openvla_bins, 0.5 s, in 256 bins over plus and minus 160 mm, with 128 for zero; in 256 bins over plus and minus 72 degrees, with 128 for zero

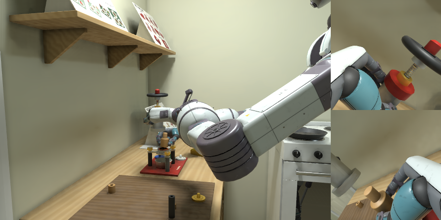R -4 166 1360, -22 42 -88, -97 -2 24, 16, tips 22 33 153, 23 82 155, 9 56 79. L -38 44 1281, -13 26 96, 99 2 13, 36, tips 23 -27 153, 28 -83 155, 6 -82 155. Base. Camera 457, -1 -99 -12

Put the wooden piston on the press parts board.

128 128 128 128 128 128 1 128 128 128 128 128 128 128 128 128 99 143 86 123 119 132 44 128 131 130 128 125 130 128 127 128 128 128 128
